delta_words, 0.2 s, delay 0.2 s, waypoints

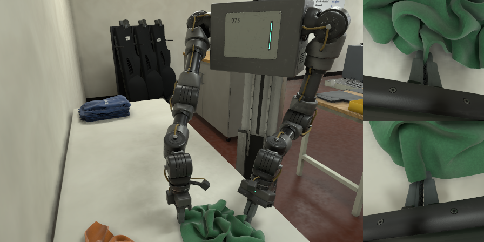R -17 629 694, 0 100 0, 26 0 -97, 4. L 207 628 679, -33 91 -27, -63 0 78, 3. Base. Camera 1446, -1 36 93, 100 2 0

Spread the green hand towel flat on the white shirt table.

R left 6 up 28 away 7 tipnear 6 cw 7 tipleft 3 close 4 L right 3 up 27 near 7 tipnear 5 cw 5 tipright 2 close 1 B500500500
